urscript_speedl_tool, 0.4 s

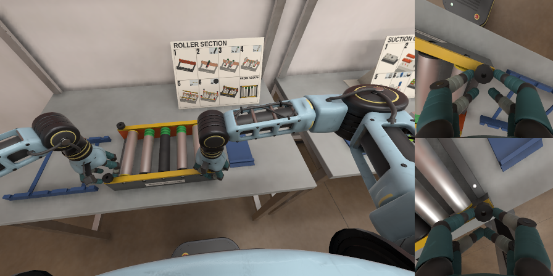R 11 513 231, 0 100 0, 91 0 -42, 23, tips 18 -20 130, 19 19 130, -19 5 125, -19 -5 125. L -332 514 226, 0 100 0, -88 0 -48, 29, tips 19 23 131, 19 -23 131, -19 -16 131, -19 16 131. Base. Camera 612, 0 81 58, 100 0 0

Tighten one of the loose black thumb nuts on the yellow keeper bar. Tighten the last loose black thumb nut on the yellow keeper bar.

speedl(in_tool([0.014, -0.036, 0.000, -0.01, 0.00, 2.00]), a=5) # right
rq_move(236) # right
set_thumb([0.000, 0.000, 0.000]) # right
set_index([0.000, 0.000, 0.000]) # right
set_middle([0.000, 0.000, 0.000]) # right
set_ring([0.000, 0.000, 0.000]) # right
speedl(in_tool([0.013, -0.032, -0.001, 0.00, 0.00, 1.91]), a=5) # left
rq_move(234) # left
set_thumb([-0.002, -0.028, -0.012]) # left
set_index([0.000, 0.044, -0.022]) # left
set_middle([0.000, 0.047, -0.022]) # left
set_ring([0.000, -0.050, -0.022]) # left
set_base([0.000, 0.000, 0.000])
